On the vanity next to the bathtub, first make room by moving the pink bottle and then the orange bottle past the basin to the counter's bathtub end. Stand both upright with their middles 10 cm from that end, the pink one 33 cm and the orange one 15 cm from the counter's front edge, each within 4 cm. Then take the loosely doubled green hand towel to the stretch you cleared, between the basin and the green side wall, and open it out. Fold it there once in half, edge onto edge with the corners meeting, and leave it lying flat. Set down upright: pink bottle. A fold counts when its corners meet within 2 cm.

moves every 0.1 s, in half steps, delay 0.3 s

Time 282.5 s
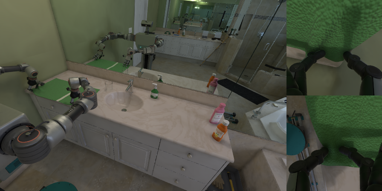C535 R359695482484598506533499594020t500479644i523597634m500517646r477601630e422632416 L232695525461591515484509402035t500527645i523397629m500475647r477398629e225616445

hold
hold
hold
hold
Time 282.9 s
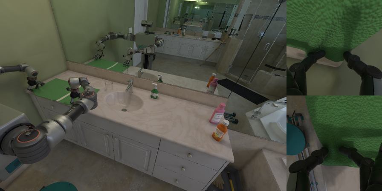C535 R359695482484598506533499594020t500479644i523597634m500517646r477601630e422632416 L232695525461591515484509402035t500527645i523397629m500475647r477398629e225616445

hold
hold
R500502504t500502500m500498500 L500504506t500498500m500503500
Rt500511496i500503498m500485494r500498502 L501504509t500499500m500505500
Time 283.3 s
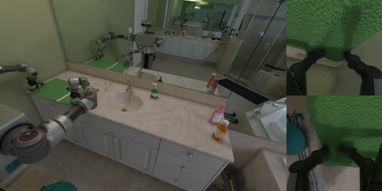C535 R359695482484598506533499594020t500479644i523597634m500517646r477601630e422632416 L232695525461591515484509402035t500527645i523397629m500475647r477398629e225616445

R502504507t500521491i500500499m500471485r500495504 L501506509t500499500m500505500
Rt500527486i500497502m500464477r500494505 L500506506t500501500m500505500
R500502504t500524488i500494505m500471481r500494505 L499506508m500505500
R500502504i500493505r500494505 L501506509m500505500
